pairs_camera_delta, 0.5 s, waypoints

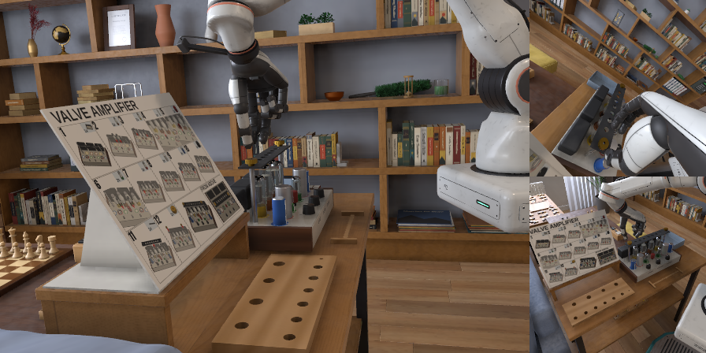R -26 -88 1168, 6 98 20, 32 -21 92, 43, tips 21 34 177, 33 99 178, 9 99 178, -14 57 94, -30 55 85. Base. Camera 1178, -6 -98 -20

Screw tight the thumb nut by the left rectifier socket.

position x=+58 y=-33 z=-7 rotation rx=+0.1 ry=+0.1 rz=-0.2 grip=+24 thumb thumb_x=+0 thumb_y=-13 thumb_z=+0 index index_x=+0 index_y=+14 index_z=+0 middle middle_x=+0 middle_y=+14 middle_z=+0 little little_x=+0 little_y=+0 little_z=+0 | base forward=+0 left=+0 turn_left=+0.0
